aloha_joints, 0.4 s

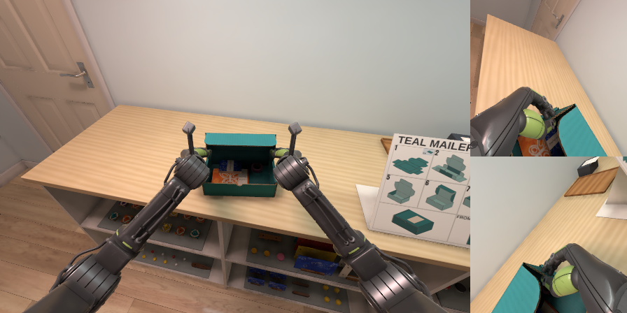R joints 35 17 -36 99 -8 -78 136, 635 -132 1003, 77 46 -43, 35 -88 -31, 2, tips 17 40 123, 24 55 125, 7 58 124, -10 43 55, -22 42 51. L joints 38 14 -40 96 -8 -77 138, 640 95 1001, 75 -50 -43, -39 -86 31, 2, tips 16 -40 123, 23 -55 124, 6 -58 124, -10 -42 56, -22 -42 51. Torso joints 473. Base. Head 0 41. Camera 107 0 1450, 75 0 -66, 0 -100 0
[0.662, 0.252, -0.698, 1.680, -0.133, -1.343, 2.410, 0.02, 0.016, -0.040, 0.123, 0.023, -0.055, 0.124, 0.006, -0.058, 0.124, -0.010, -0.042, 0.056, -0.022, -0.042, 0.051, 0.616, 0.298, -0.628, 1.736, -0.131, -1.355, 2.380, 0.02, 0.017, 0.040, 0.123, 0.024, 0.055, 0.125, 0.007, 0.058, 0.124, -0.010, 0.043, 0.055, -0.022, 0.042, 0.051, 0.473, 0.000, 0.000, 0.000, -0.001, 0.720]

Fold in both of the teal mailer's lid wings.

[0.602, 0.269, -0.710, 1.699, -0.190, -1.240, 2.455, 0.00, 0.021, -0.068, 0.109, 0.021, -0.045, 0.120, 0.005, -0.042, 0.117, -0.010, -0.042, 0.056, -0.021, -0.041, 0.051, 0.553, 0.310, -0.638, 1.753, -0.192, -1.254, 2.430, 0.00, 0.023, 0.067, 0.109, 0.021, 0.043, 0.120, 0.005, 0.041, 0.115, -0.011, 0.043, 0.056, -0.022, 0.042, 0.051, 0.473, 0.000, 0.000, 0.000, 0.002, 0.720]
